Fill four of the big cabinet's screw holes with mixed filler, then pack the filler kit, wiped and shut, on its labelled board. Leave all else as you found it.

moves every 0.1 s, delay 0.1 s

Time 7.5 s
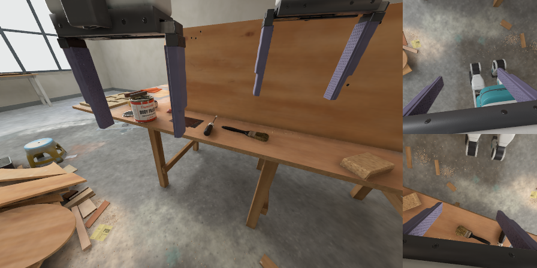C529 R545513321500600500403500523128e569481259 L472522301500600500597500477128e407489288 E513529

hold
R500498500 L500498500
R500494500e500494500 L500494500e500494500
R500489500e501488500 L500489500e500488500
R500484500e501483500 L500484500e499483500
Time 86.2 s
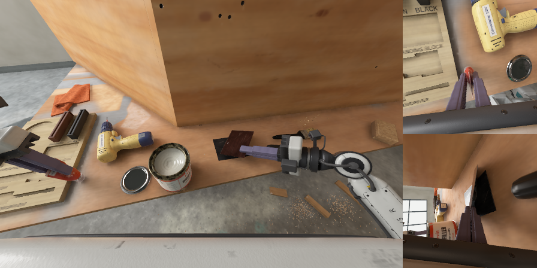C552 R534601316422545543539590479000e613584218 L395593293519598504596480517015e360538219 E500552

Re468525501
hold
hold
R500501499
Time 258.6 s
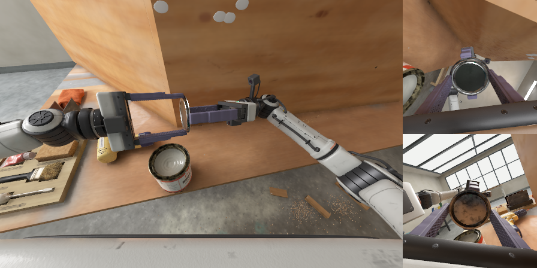C552 R487557316406485470466553578096e596575277 L486557317594515530496416555085e363538252 E500551

L500500500500500500540
R500500500 L500500500500500500529
hold
hold
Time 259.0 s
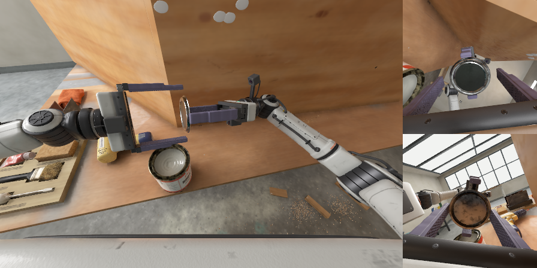C552 R487557316406485470467553578096e596575277 L487557317594515530496416555125e363538252 E500551

hold
hold
hold
hold
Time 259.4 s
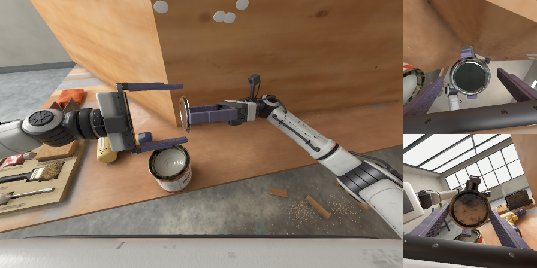C552 R487557316406485470467553578096e596575277 L487557317594515530496416555128e363538252 E500551

hold
L498500499
L494499498
R499501499501499498500 L481497495500500501500
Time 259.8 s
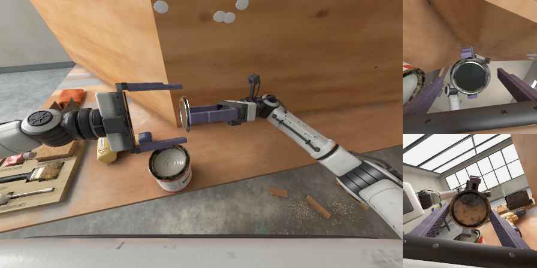C552 R487557316406485470467553578096e595575277 L486557317594515530496416555128e363538252 E500551

R499502496502498495500 L463496491500500503500
R498503492505495489500 L452496491499500509500
R497504488507491483500 L448499496498500516500
R497506487509490480500 L446502502497500522500
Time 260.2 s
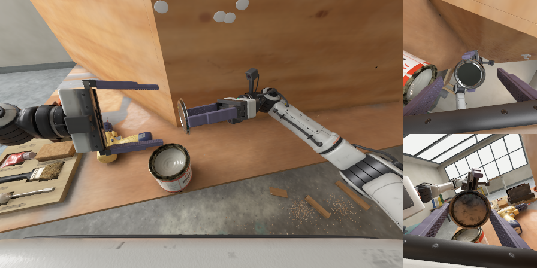C552 R486558314407498464468552579096e596572280 L469555314592525530504417555128e360533238 E500551

R497507486510490478500 L444504505497500525500
R498506486510490477500 L443504505497499525500
R499506488511491478500 L442503504497498525500
R500506490512492478500 L442502504497498525500
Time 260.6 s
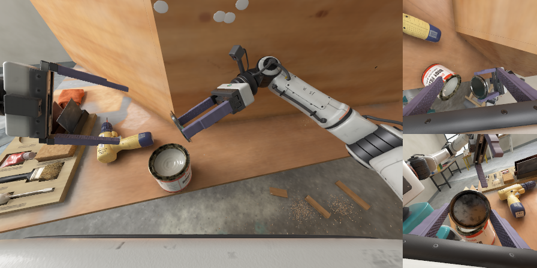C552 R485561308419534453473550582096e594557290 L444557315577557529533426559128e359528229 E500551

R500506490513493478500 L443501505497499525500
R500506491514494478500 L452501504497499521500
R501505492514494479500e483460513 L466501503498499515500
R502504493515495479500e481459511 L480500502499500509500
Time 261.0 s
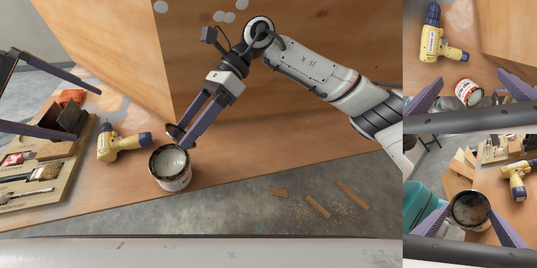C552 R485564303442568456480541589096e588541298 L421557317553580527554443562128e359528232 E500551

R502504494516495479500e476462509 L492500501500500504500
R502503494517495480500e473465507
R502502495517495481500
R502502495518496482500 L500500500
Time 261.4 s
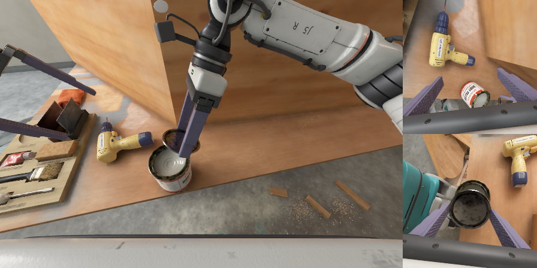C552 R486565301470591473484523596096e578524302 L418557317549583527557446562128e359528234 E500551

R502502496519496482500
R501505497516496484500
R500513497511497489500
R501518499506498494500
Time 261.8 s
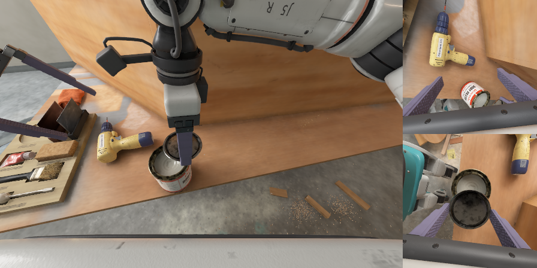C552 R486567299496600497481503598096e565510302 L418557317549583527557446562128e359528234 E500551

R501517500
R500512499
hold
hold
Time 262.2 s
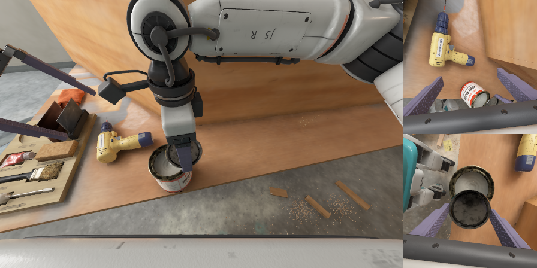C552 R486574299500600500480500598096e561511302 L418557317549583527557446562128e359528234 E500551

hold
hold
R495501499
R488502498
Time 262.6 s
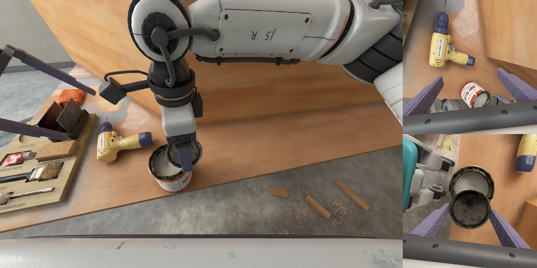C552 R486574299500600500480500598096e561511303 L418557317549583527557446562128e359528234 E500551

R480503495501500500500
R474505493
R478508494
R487511497500500500500
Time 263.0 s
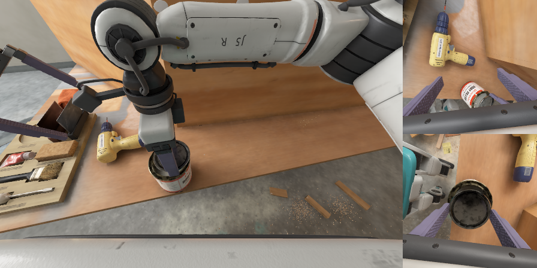C552 R477576297500600500480500598096e553511303 L418557317549583527557446562128e359528234 E500551

R495512499
R499511500
R500509500
R500508500
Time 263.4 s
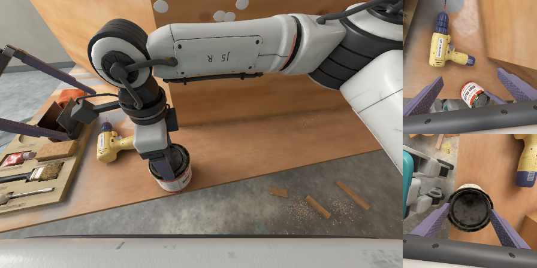C552 R475580296500600500480500598096e549514303 L418557317549583527557446562128e359528234 E500551

R500508500
R500508500
hold
hold
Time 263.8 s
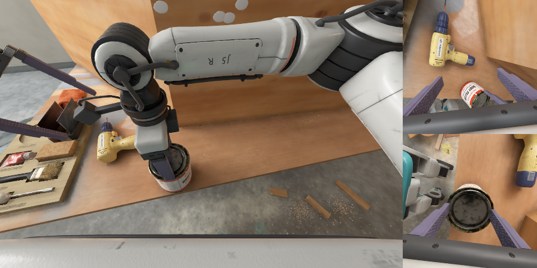C551 R475581296500600501480499598096e550514303 L418557317549583527557446562128e359528234 E500551

R500506500 L499500501
R500505500
R500501500
R500498500
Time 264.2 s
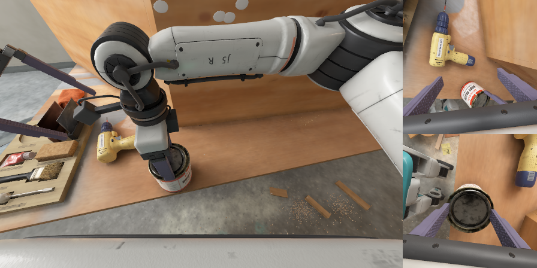C552 R475581296500600501480499598096e550514303 L418557317549583527557446562128e359528234 E500551

hold
R500498500
hold
hold
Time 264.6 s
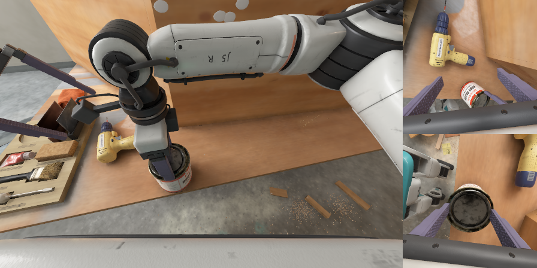C552 R475580296500600500480500598096e550514303 L418557317549583527557446562128e359528234 E500551

hold
R501494500501500498500
R503489500501500496500
R502492500
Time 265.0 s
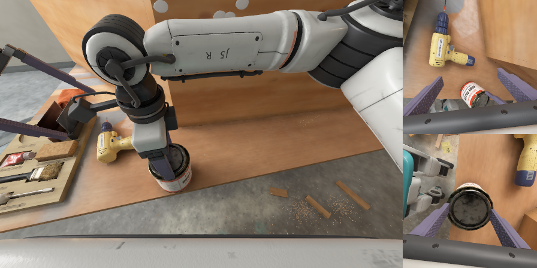C552 R475578296502600501480499598096e549513303 L418557317549583527557446562128e359528234 E500551

hold
hold
R500503500
R500507500
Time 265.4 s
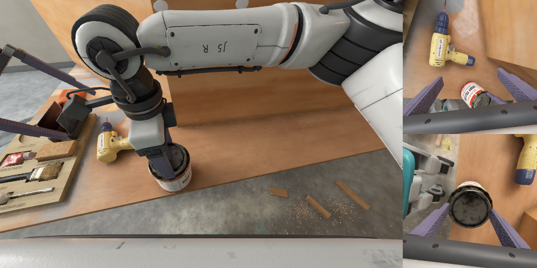C552 R475577296503600501480500598096e548512302 L418557317549583527557446562128e359528234 E500551

R500509500
R500508500
R501508500
R501508500
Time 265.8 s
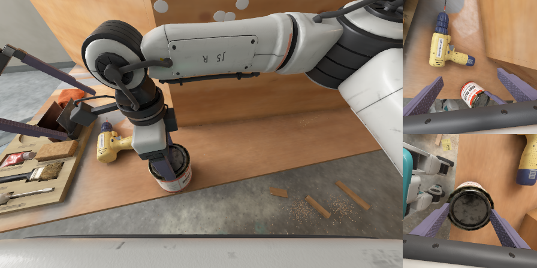C552 R475581296503600501480500598096e548513303 L418557317549583527557446562128e359528234 E500551

R501508500
hold
R501508501
hold
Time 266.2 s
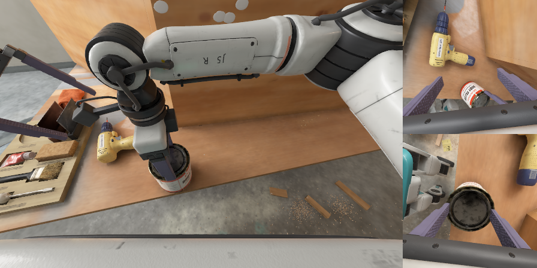C552 R475581296503600501480500598096e548514303 L418557317549583527557446562128e359528234 E500551

hold
hold
R501506501
R501504501
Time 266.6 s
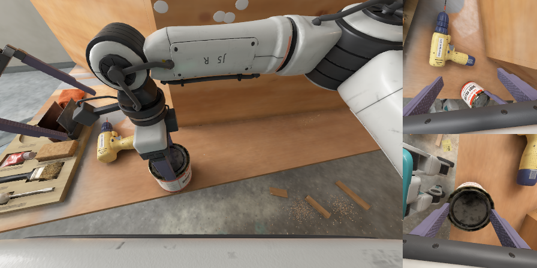C551 R475581296503600501480500598096e548514303 L418557317549583527557446562128e359528234 E500551

R501501501
R501498501
R501497500
hold
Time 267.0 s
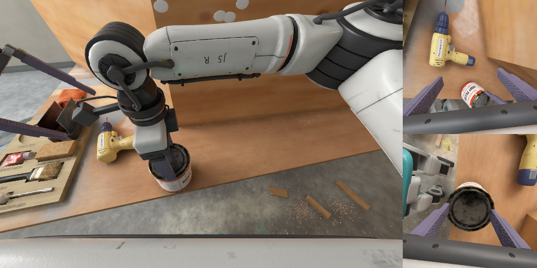C552 R476581296503600501480500598096e549514303 L418557317549583527557446562128e359528234 E500551

hold
R501497501501500499525
hold
hold
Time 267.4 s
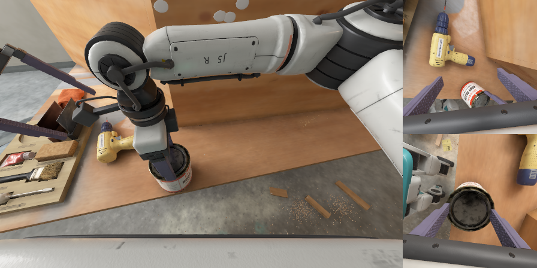C552 R476581296503600501480500598096e548514303 L418557317549583527557446562128e359528234 E500551

R500497500500500500500
hold
R500501499
hold
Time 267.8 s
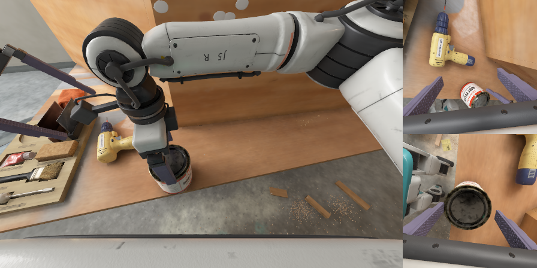C552 R476580297503600501480500598121e548513303 L418557317549583527557446562128e359528234 E500551

hold
L501500499500500501500
R500498500 L508502497499500503500
R501493500 L517505494499500506500
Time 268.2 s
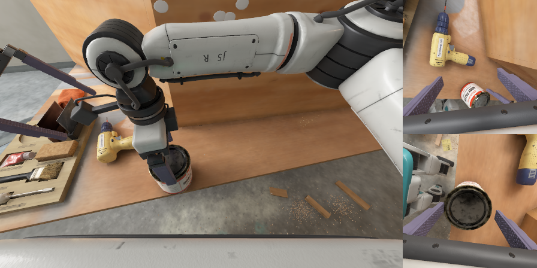C552 R476580296503600501480500598121e548513303 L418557317548584527557447563128e359528234 E500551

R508480500 L530509489499500510500
R517470500 L541511485499500513500
R534478501 L546512483498499515500
R549492502 L546512482498499515500
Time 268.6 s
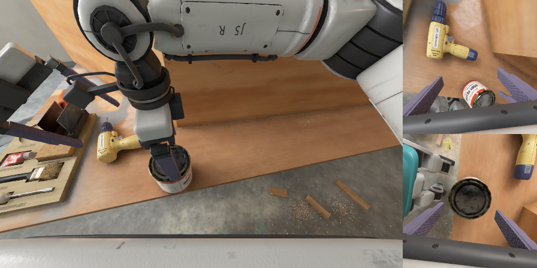C552 R481571296503600501480499598121e552509302 L433561311533591526565459564128e361529244 E500551

R555497502 L546512483498500515500
R555498501 L546512483498500516500e541489574
R555498500 L546511482498499515500e553478570
R555498500 L546511482498499515500e561465560
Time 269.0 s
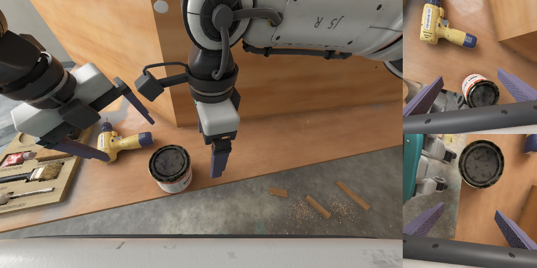C552 R505569297503600501480499598121e575510300 L454567303509597524573477565128e374528274 E500551

R555498501 L546511481498500515500e570454548
R555498501 L544511482498500514500e574452534
R555498501 L534516488498500511500e561467520
R555497501 L521520494499500507500e541488512
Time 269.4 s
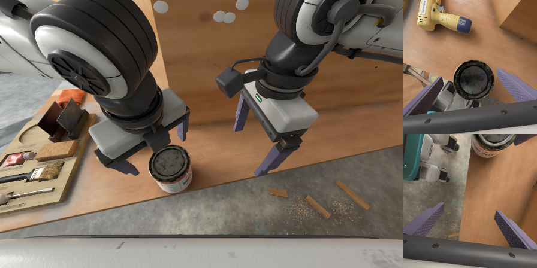C552 R530568297503600501480499598121e599513290 L473572296486597521575496566128e405509296 E500551

R554497501 L510513497e518502507
R554497501 Le504503502
R554497501
R551498501 L500500500
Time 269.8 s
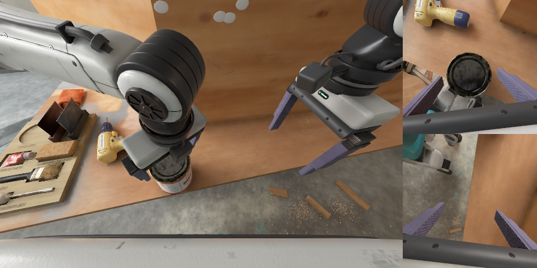C552 R555567297502600501480499598121e619518273 L477577295482596521575500566128e417507299 E500551

R539499501
R526499501
R513499501
L500500500500500501500
